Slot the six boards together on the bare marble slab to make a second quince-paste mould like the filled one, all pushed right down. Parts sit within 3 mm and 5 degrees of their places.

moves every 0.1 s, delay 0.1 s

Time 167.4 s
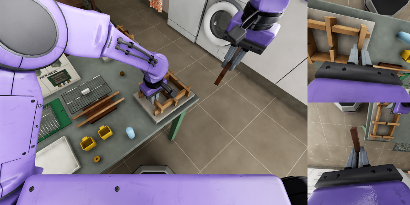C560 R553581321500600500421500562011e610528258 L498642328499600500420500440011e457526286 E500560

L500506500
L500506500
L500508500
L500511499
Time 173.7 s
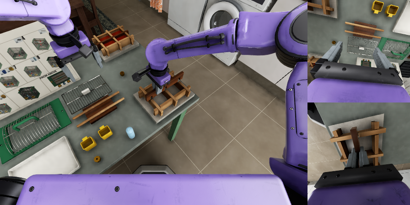C560 R503638338500600499440500580011e564541298 L439601335499600500420499440094e407513265 E500560

R500511500
R500510500
R500508500
R500507500
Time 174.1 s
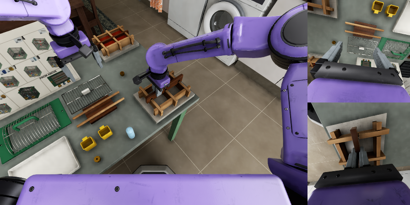C560 R503642338500600499440501580011e563543299 L439601335499600500420499440094e407513265 E500560

R500507500e502506502
R500508500
R500510500
R500511500
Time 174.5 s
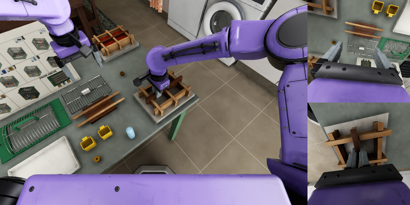C560 R503645338500600499440500580011e563545300 L439601335499600500420499440094e407513265 E500560

R500512500
R500510500
R500508500
R500503499
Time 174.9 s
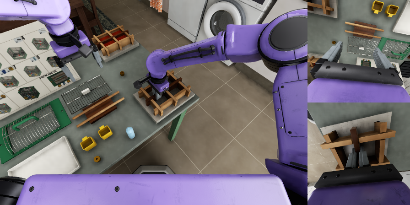C560 R503649338500600499440500580011e561547301 L439601335499600500420499440094e407513264 E500560

R500501499
R500500499500500500500
hold
hold
